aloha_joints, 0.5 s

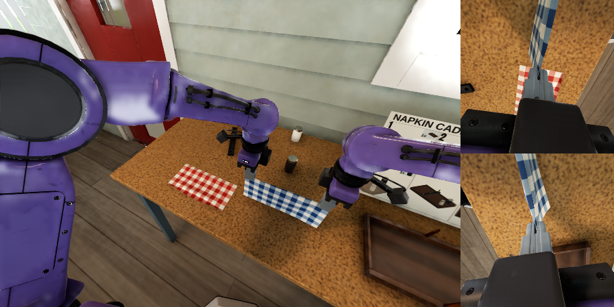R joints 154 44 36 123 -31 -82 4, 408 -200 148, 1 0 -100, 95 -32 1, 2. L joints 148 -4 36 92 1 -69 -47, 475 8 147, 1 0 -100, -95 31 -1, 2. Torso joints 655. Base. Camera 130 12 574, 70 12 -70, 17 -99 0
[2.576, -0.075, 0.626, 1.613, 0.021, -1.211, -0.818, 0.02, 2.681, 0.766, 0.628, 2.152, -0.547, -1.431, 0.067, 0.02, 0.655, 0.000, 0.000, 0.000]

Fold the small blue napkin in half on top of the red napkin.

[2.521, 0.126, 0.490, 1.495, -0.024, -1.361, -0.985, 0.01, 2.475, 0.356, 0.826, 1.743, -0.334, -1.447, 0.073, 0.00, 0.655, 0.000, 0.000, 0.000]
